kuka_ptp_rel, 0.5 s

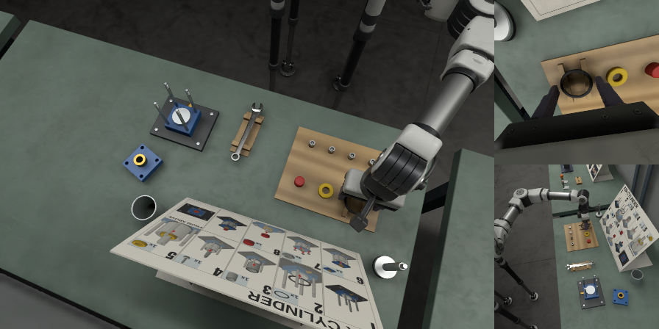R joints -70 94 91 89 86 89 -19, 747 246 34, 0 1 -100, 1 -100 -1, 69. Torso joints 605. Base. Camera 970 97 747, -29 -16 -94, -35 94 -5

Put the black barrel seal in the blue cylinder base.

PTP_REL {A1 0.27, A2 -0.34, A3 0.32, A4 -0.60, A5 -0.11, A6 0.04, A7 0.37}
GRIP(55.1)
